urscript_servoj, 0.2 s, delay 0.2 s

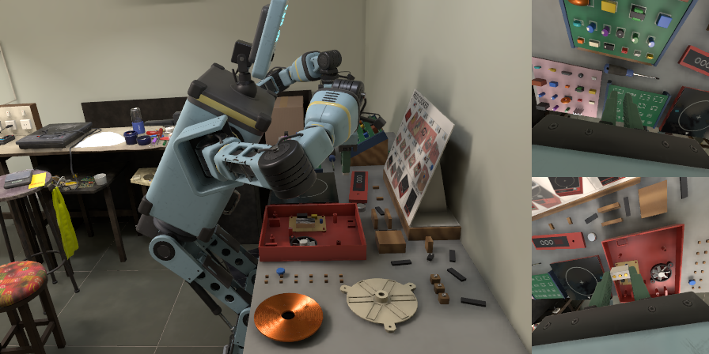R joints 135 57 -80 119 114 -96 67, 416 -219 214, -1 19 -98, 0 -98 -19, 31. L joints 131 74 -77 117 104 -110 44, 408 379 197, -1 0 -100, -2 -100 0, 12. Torso joints 358. Base. Camera 317 -1349 673, -10 91 -39, 99 8 -7
servoj([2.3648, 0.9882, -1.3931, 2.0807, 1.9834, -1.6717, 1.1614]) # right
rq_move(183) # right
servoj([2.2857, 1.2974, -1.3390, 2.0455, 1.8193, -1.9120, 0.7758]) # left
rq_move(227) # left
set_torso([0.358])
set_base([0.000, 0.000, 0.0000])

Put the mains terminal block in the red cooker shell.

servoj([2.2723, 0.9313, -1.4897, 2.0896, 1.8494, -1.5344, 1.1766]) # right
rq_move(255) # right
servoj([2.2852, 1.2977, -1.3392, 2.0454, 1.8190, -1.9111, 0.7750]) # left
set_base([0.000, 0.000, -0.0001])
